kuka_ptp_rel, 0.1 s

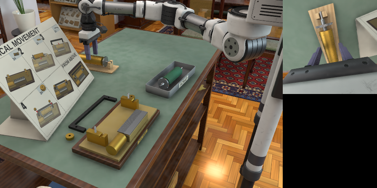R joints 35 93 -87 62 -89 94 -160, 890 -48 906, -1 0 -100, -12 99 0, 56. Torso joints 605. Base. Camera 172 869 1391, 38 -76 -52, -89 -45 0

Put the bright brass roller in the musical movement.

PTP_REL {A1 -0.14, A2 -0.35, A3 -0.24, A4 -0.28, A5 -0.22, A6 -0.38, A7 -0.16}
